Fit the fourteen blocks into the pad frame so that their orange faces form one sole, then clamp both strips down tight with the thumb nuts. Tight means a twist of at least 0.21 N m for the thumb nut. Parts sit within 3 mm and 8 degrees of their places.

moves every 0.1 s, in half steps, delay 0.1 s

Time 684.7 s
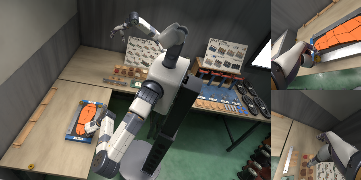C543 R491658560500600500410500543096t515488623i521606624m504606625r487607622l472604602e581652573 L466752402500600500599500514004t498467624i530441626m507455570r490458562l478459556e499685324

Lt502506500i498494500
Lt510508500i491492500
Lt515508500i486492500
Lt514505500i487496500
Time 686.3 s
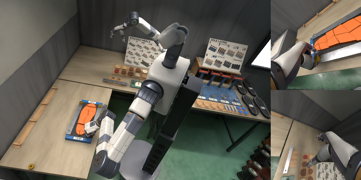C543 R491658560500600500410500543096t515488623i521606624m504606625r487607622l472604602e581652573 L467752402500600500599500514006t502469624i527440626m507455570r490458562l478459556e499685324

Lt497498500i503501500
Lt496501500i504498500
Lt496502500i505497500
Lt500504500i501495500
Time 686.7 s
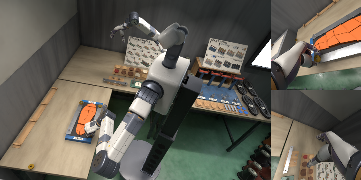C543 R491658560500600500410500543096t515488623i521606624m504606625r487607622l472604602e581652573 L466753402500600500599500514007t496469625i532439626m507455570r490458562l478459556e499685324

Lt507507500i494493500
Lt514509500i487492500
Lt515507500i485494500
Lt510501499i490500499
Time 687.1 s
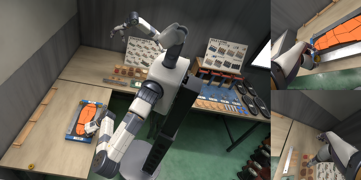C543 R491658560500600500410500543096t515488623i521606624m504606625r487607622l472604602e581652573 L466753402500600500599500514019t510477625i520430626m507455570r490458562l478459556e499685324

Lt505493499i496507499
Lt502487498i500513498
Lt502487498i501513498
Lt499488497i502512497
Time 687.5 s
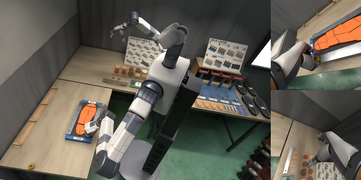C543 R491658560500600500410500543096t515488623i521606624m504606625r487607622l472604602e581652573 L466753402500600500599500514013t514473624i515435626m507455570r490458562l478459556e499685324

Lt498488497i503512497
Lt497488497i504512497
Lt496487497i504513496
Lt496486497i504513496
Lt497485498i504514497
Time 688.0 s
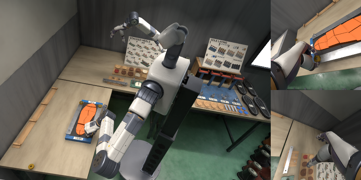C543 R491658560500600500410500543096t515488623i521606624m504606625r487607622l472604602e581652573 L466753402500600500599500514012t509472624i520436626m507455570r490458562l478459556e499686324

Lt499484498i503514497
Lt501484499i501514497
Lt502485498i498513496
Lt496499500i503500500
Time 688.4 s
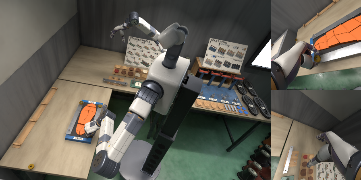C543 R491658560500600500410500543096t515488623i521606624m504606625r487607622l472604602e581652573 L467752402500600500599500514005t501468625i529441626m507455570r490458562l478459556e499685324

Lt495502500i504497500
Lt498503500i503496500
Lt504506500i497493500
Lt511508500i489492500
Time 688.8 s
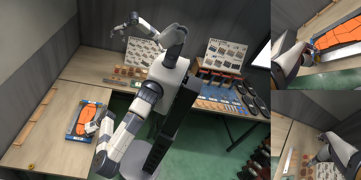C543 R491659560500600500410500543096t515488623i521606624m504606625r487607622l472604602e581652573 L466753402500600500599500514008t496469625i532439626m507455570r490458562l478459556e499685324

Lt515508500i485493500
Lt512504499i488497499
Lt507497499i494504499
Lt503489498i499511498
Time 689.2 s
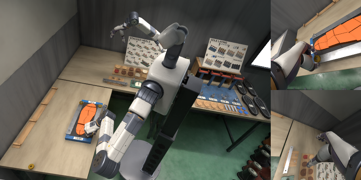C543 R491658560500600500410500543096t515488623i521606624m504606625r487607622l472604602e581652573 L466753402500600500599500514020t512477625i517430626m507455570r490458562l478459556e499685324

Lt502486498i501514498
Lt499488498
Lt498488497i502512497
Lt498487497i504512496
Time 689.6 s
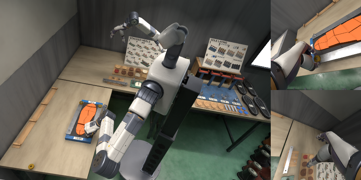C543 R491658560500600500410500543096t515488623i521606624m504606625r487607622l472604602e581652573 L466753402500600500599500514014t513474624i515435626m507455570r490458562l478459556e499685324

Lt497487497i505513496
Lt496486498i505513497
Lt497484498i504514497
Lt498484498i503514497
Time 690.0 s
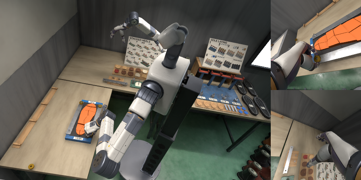C543 R491658560500600500410500543096t515488623i521606624m504606625r487607622l472604602e581652573 L466753402500600500599500514012t507472624i522436626m507455570r490458562l478459556e499685324

Lt500483498i501514496
Li499514496
Lt497498500i503501500
Lt495501500i504498500
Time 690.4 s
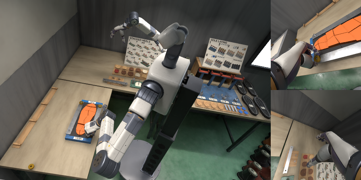C543 R491658560500600500410500543096t515488623i521606624m504606625r487607622l472604602e581652573 L467753402500600500599500514004t500468624i529441625m507455570r490458562l478459556e499686324

Lt496502500i504497500
Lt500504499i499495500
Lt508507500i492492500
Lt514508500i486492500
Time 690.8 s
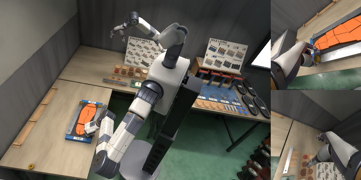C543 R491658560500600500410500543096t515488623i521606624m504606625r487607622l472604602e581652573 L466753402500600500599500514010t498471624i531437626m507455570r490458562l478459556e499685324

Lt515507500i486494500
Lt510500499i492501499
Lt505492499i497509499
Lt502486498i500514498
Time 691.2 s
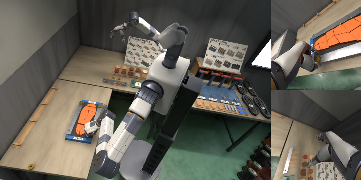C543 R491658560500600500410500543096t515488623i521606624m504606625r487607622l472604602e581652573 L466753402500600500599500514018t514476624i516432625m507455570r490458562l478459556e499685324

Lt498487498i501513498
Lt498488497i502513497
Lt497488497i503513497
Lt497487497i505513496
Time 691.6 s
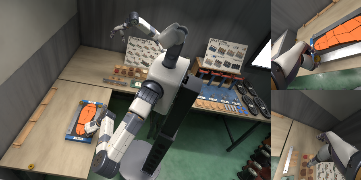C543 R491658560500600500410500543096t515488623i521606624m504606625r487607622l472604602e581652573 L466753402500600500599500514014t513474624i516434626m507455570r490458562l478459556e499685324

Lt496486497i505514496
Lt496485497i504514496
Lt498484498i503514497
Lt500484498i502514496
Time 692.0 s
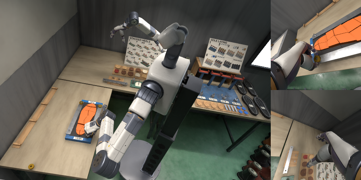C543 R491658560500600500410500543096t515488623i521606624m504606625r487607622l472604602e581652573 L466753402500600500599500514010t505471624i524437626m507455570r490458562l478459556e499686324

Lt501485499i500514497
Lt497497500i503502500
Lt496500500i503499500
L499502498t495502500i504497500
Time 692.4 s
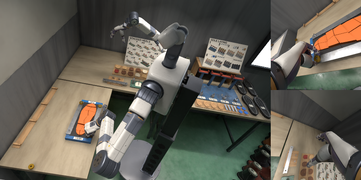C543 R491658560500600500410500543096t515488623i521606624m504606625r487607622l472604602e581652573 L467753402500600500599500514004t499467624i530441626m507455570r490458562l478459556e499685324

Lt498504500i501496500
Lt505507500i495493500
Lt513508500i488492500
Lt516507500i486493500
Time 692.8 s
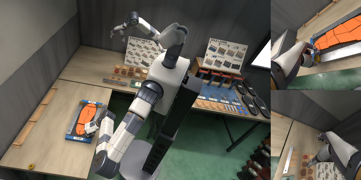C543 R491658560500600500410500543096t515488623i521606624m504606625r487607622l472604602e581652573 L466753401500600500599500514011t498471625i530436626m507455570r490458562l478459556e499685324

Lt512503499i489498499
Lt506495499i495506499
Lt502489498i499512498
Lt501486498i501514498
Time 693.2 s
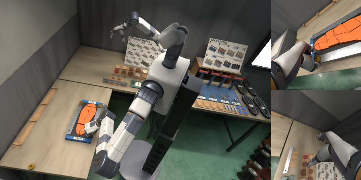C543 R491658560500600500410500543096t515488623i521606624m504606625r487607622l472604602e581652573 L466753402500600500599500514015t514474624i515433625m507455570r490458562l478459556e499685324

Lt498488498i502512498
Li503512497
Lt497488497i504512496
Lt497487497i505513496
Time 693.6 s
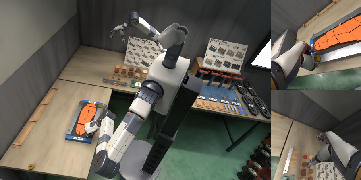C543 R491658560500600500410500543096t515488623i521606624m504606625r487607622l472604602e581652573 L466753402500600500599500514013t513473624i516435626m507455570r490458562l478459556e499685324

Lt497486497
Lt497485498i503513497
Lt498485498i502514497
Lt500485499i501514497
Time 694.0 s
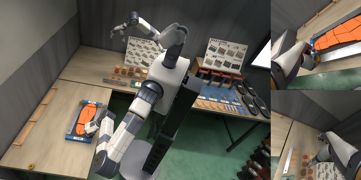C543 R491658560500600500410500543096t515488623i521606624m504606625r487607622l472604602e581652573 L466753402500600500599500514009t504470624i524438626m507455570r490458562l478459556e499685324

Lt502486498i499514496
Lt497499500i504501500
Lt495502500i505498500
Lt496503500i503496500
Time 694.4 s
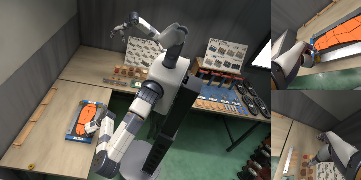C543 R491658560500600500410500543096t515488623i521606624m504606625r487607622l472604602e581652573 L467753402500600500599500514004t500467624i529441626m507455570r490458562l478459556e499685324

Lt502506500i498494500
Lt510508500i491492500
Lt515508500i486492500
Lt513505500i487496500
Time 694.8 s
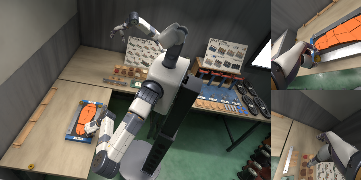C543 R491658560500600500410500543096t515488623i521606624m504606625r487607622l472604602e581652573 L466753402500600500599500514015t503474625i526433626m507455570r490458562l478459556e499685324

Lt508498499i492502499
Lt504491498i498510498
Lt502486497i501514497
Lt499488498i502513498
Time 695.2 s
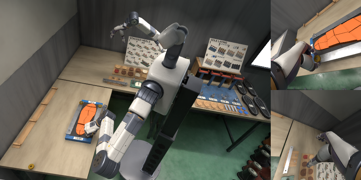C543 R491658560500600500410500543096t515488623i521606624m504606625r487607622l472604602e581652573 L466753402500600500599500514014t514473624i515434625m507455570r490458562l478459556e499685324

Lt498489498
Lt497488498i503512497
Lt497488497i504512496
Lt497486497i505513496
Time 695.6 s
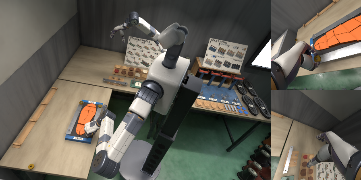C543 R491658560500600500410500543096t515488623i521606624m504606625r487607622l472604602e581652573 L466753402500600500599500514013t511473624i517435626m507455570r490458562l478459556e499685324

Lt497485498i505513497
Lt498485498i503514497
Lt499484498i501514497
Li499514496
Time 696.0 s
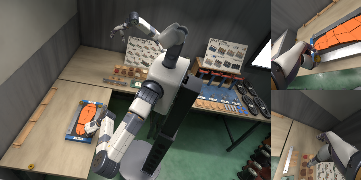C543 R491658560500600500410500543096t515488623i521606624m504606625r487607622l472604602e581652573 L467753402500600500599500514007t503469624i526439626m507455570r490458562l478459556e499685324

Lt496498500i503502500
Lt496501500i505499500
Lt496502500i504497500
Lt500504500i500495500
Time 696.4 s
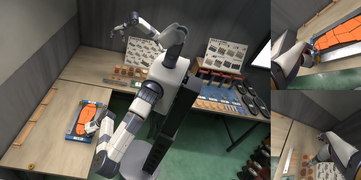C543 R491658560500600500410500543096t515488623i521606624m504606625r487607622l472604602e581652573 L466753402500600500599500514005t497468624i531440626m507455570r490458562l478459556e499685324

Lt507507500i494492500
Lt513509500i487492500
Lt515507500i486494500
Lt510501499i490500499
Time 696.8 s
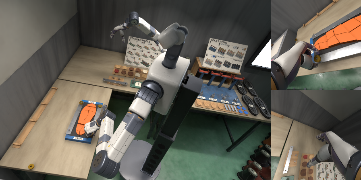C543 R491658560500600500410500543096t515488623i521606624m504606625r487607622l472604602e581652573 L466753402500600500599500514018t507476624i522431626m507455570r490458562l478459556e499685324

Lt506493499i496507499
Lt503488498i500513498
Lt502487498i501513498
Lt498489498i502512497
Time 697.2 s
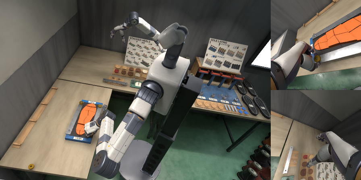C543 R491658560500600500410500543096t515488623i521606624m504606625r487607622l472604602e581652573 L466753402500600500599500514014t514473624i515434626m507455570r490458562l478459556e499685324

Lt498488498i503512497
Lt497488497i504512496
Lt496487497i504513496
Lt496486497i504513496
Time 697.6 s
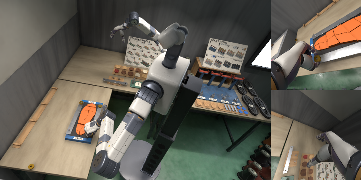C543 R491658560500600500410500543096t515488623i521606624m504606625r487607622l472604602e581652573 L466753402500600500599500514013t511473624i519435626m507455570r490458562l478459556e499685324

Lt497485498i504514497
Lt499484499i503514497
Lt500484499i500514497
Li498513496
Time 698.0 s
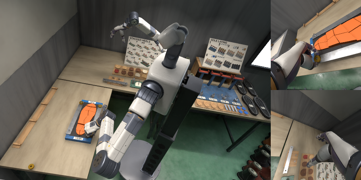C543 R491658560500600500410500543096t515488623i521606624m504606625r487607622l472604602e581652573 L467753402500600500599500514008t503470624i527439626m507455570r490458562l478459556e499685324

Lt496499500i503501500
Lt495502500i505498500
Lt498503500i503496500
L500502500t504506500i497493500
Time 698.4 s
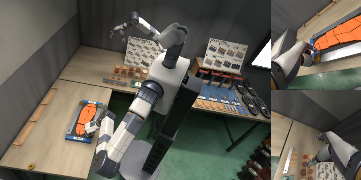C543 R491658560500600500410500543096t515488623i521606624m504606625r487607622l472604602e581652573 L466753402500600500599500514006t496469625i532440626m507455570r490458562l478459556e499685324

Lt511509500i489492500
Lt515508499i485493500
Lt513504499i488497499
Lt507497499i494504499
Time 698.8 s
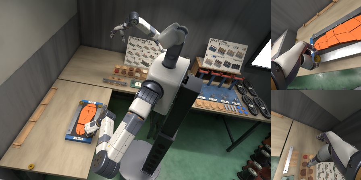C543 R491658560500600500410500543096t515488623i521606624m504606625r487607622l472604602e581652573 L466753402500600500599500514019t510477624i519430626m507455570r490458562l478459556e499686324

Lt503490498i499511498
Lt502486498i501514498
Lt499488498
Lt498488498i502512497
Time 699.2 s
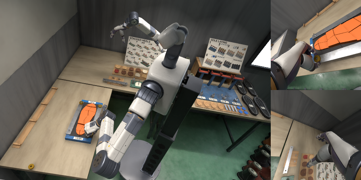C543 R491658560500600500410500543096t515488623i521606624m504606625r487607622l472604602e581652573 L466753402500600500599500514014t514474624i516434626m507455570r490458562l478459556e499686324

Lt497488497i503513496
Lt497487497i505513496
Lt496486497i505514496
Lt496485498i504514497
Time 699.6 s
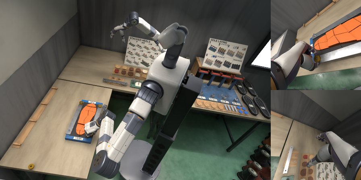C543 R491658560500600500410500543096t515488623i521606624m504606625r487607622l472604602e581652573 L466753402500600500599500514013t509473624i520435626m507455570r490458562l478459556e499686324

Lt498484498i502515497
Lt500484498i501515496
Lt501484498i499514496
Lt496497500i503502500
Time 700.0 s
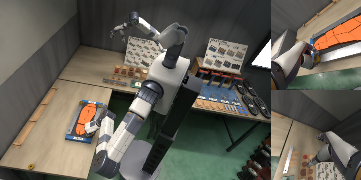C543 R491659560500600500410500543096t515488623i521606624m504606625r487607622l472604602e581652573 L467753402500600500599500514006t501469624i528440626m507455570r490458562l478459556e499686324

Lt495501500i504498500
Lt496502500i504497500
Lt501505500i499495500
Lt508508500i492492500
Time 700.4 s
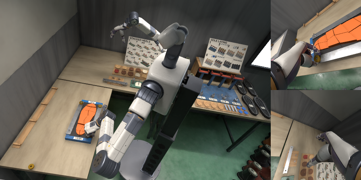C543 R491658560500600500410500543096t515488623i521606624m504606625r487607622l472604602e581652573 L466753402500600500599500514008t496469624i533438626m507455570r490458562l478459556e499686324

Lt514508500i486492500
Lt515506500i486495500
Lt510500499i492501499
Lt505492498i497509498
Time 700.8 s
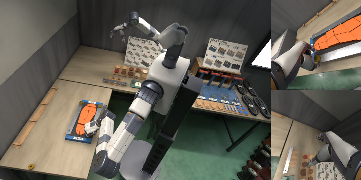C543 R491658560500600500410500543096t515488623i521606624m504606625r487607622l472604602e581652573 L466753402500600500599500514020t512477625i517430626m507455570r490458562l478459556e499686324

Lt502487498i500514498
Lt498487498i501514498
Li503513497
Lt497488497
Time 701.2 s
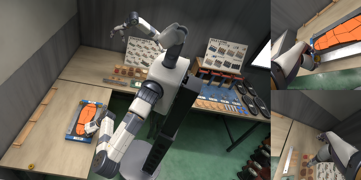C543 R491658560500600500410500543096t515488623i521606624m504606625r487607622l472604602e581652573 L466753402500600500599500514014t514474624i515434626m507455570r490458562l478459556e499686324

Lt497487497i504513496
Lt497486497i504513496
Lt497485497i504514496
Lt498485498i503514497
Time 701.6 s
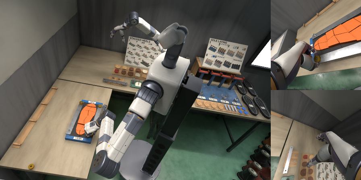C543 R491659560500600500410500543096t515488623i521606624m504606625r487607622l472604602e581652573 L466753402500600500599500514011t507472624i521436626m507455570r490458562l478459556e499686324

Lt499484499i502514497
Li500514497
Lt497497500i504503500
Lt496501500i504500500
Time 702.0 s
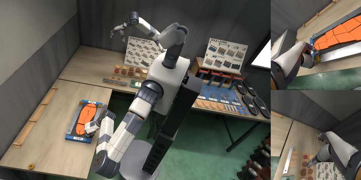C543 R491658560500600500410500543096t515488623i521606624m504606625r487607622l472604602e581652573 L467753402500600500599500514005t501467625i527440626m507455570r490458562l478459556e499686324

Lt496502500i505498500
Lt498504499i501496499
Lt505507500i495493500
Lt512509500i488491500
